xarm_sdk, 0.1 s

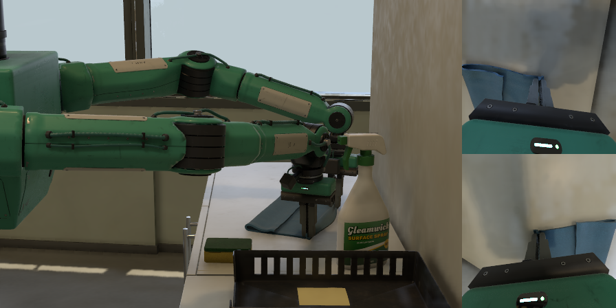R 677 181 16, 3 7 -100, -93 36 0, 4. L 756 396 16, -3 -7 -100, 93 -37 0, 4. Camera 555 -1434 574, -3 97 -23, 100 3 -1
right.set_servo_cartesian([676.7, 180.6, 16.4, -179.9, 4.2, -111.3])
right.set_gripper_position(30)
left.set_servo_cartesian([756.3, 396.2, 16.4, 180.0, 4.2, 68.6])
left.set_gripper_position(31)

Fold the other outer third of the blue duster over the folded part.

right.set_servo_cartesian([660.0, 187.9, 43.7, -175.2, 3.8, -110.9])
right.set_gripper_position(0)
left.set_servo_cartesian([740.0, 404.5, 42.8, 175.7, 4.2, 68.3])
left.set_gripper_position(0)
